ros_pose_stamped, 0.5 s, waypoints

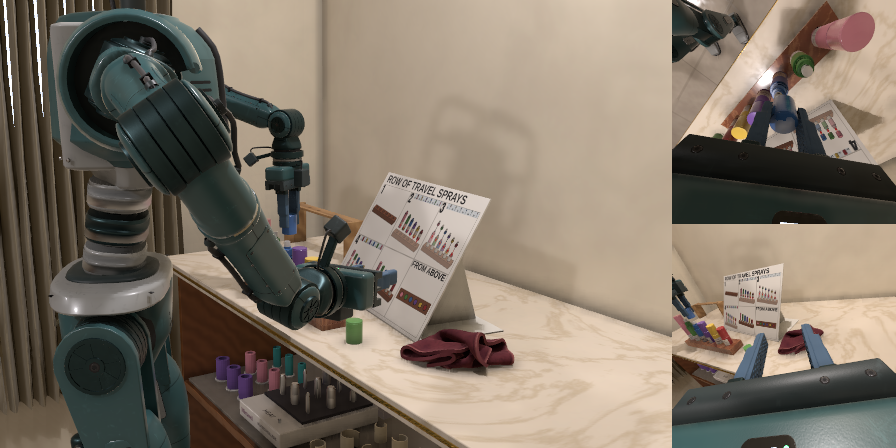R 372 -185 209, 64 77 -8, 77 -64 1, 45. L 287 382 181, 2 -1 -100, 57 82 1, 31. Base. Camera 187 -1230 497, 12 97 -20, 99 -12 0
right_pose: {position: {x: 0.3720, y: -0.1851, z: 0.2093}, orientation: {x: -0.665, y: -0.315, z: -0.614, w: 0.285}}
right_gripper: {position: 0.0454}
left_pose: {position: {x: 0.2868, y: 0.3815, z: 0.1813}, orientation: {x: 0.301, y: 0.954, z: 0.000, w: 0.009}}
left_gripper: {position: 0.0308}
base: {forward: 0.0000, left: 0.0000, turn_left: 0.000}

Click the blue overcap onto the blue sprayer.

right_pose: {position: {x: 0.3721, y: -0.1852, z: 0.2086}, orientation: {x: -0.665, y: -0.316, z: -0.614, w: 0.285}}
left_pose: {position: {x: 0.2816, y: 0.3750, z: 0.1413}, orientation: {x: 0.299, y: 0.954, z: 0.002, w: 0.012}}
left_gripper: {position: 0.0002}
